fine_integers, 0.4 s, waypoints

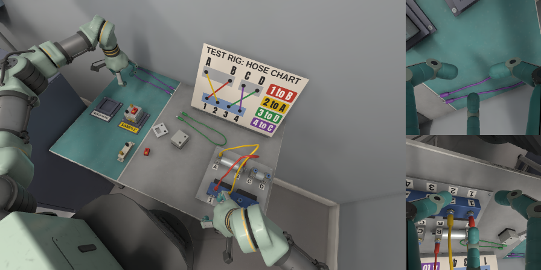R 354 -108 130, 6 22 -97, -10 97 22, 65, tips 0 -40 146, 35 20 147, -36 21 147. L 515 571 113, 8 1 -100, -32 95 -1, 44, tips 0 30 132, 26 -15 133, -26 -15 132. Base. Camera 244 -64 765, 40 25 -88, 66 -75 9
35405,-10834,13002,-1359,30470,3427,6505,0,-4030,14636,3491,2004,14677,-3550,2055,14667,51467,57062,11266,-4931,30251,-33,4416,0,3023,13240,2588,-1520,13272,-2594,-1505,13233,0,0,0

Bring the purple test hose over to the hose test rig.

35387,-10840,12992,-1359,30470,3432,6499,0,-4020,14633,3485,1988,14668,-3485,2011,14661,51426,63031,9060,-7179,29745,461,4404,0,2990,13244,2585,-1476,13211,-2599,-1493,13239,1,-2,1
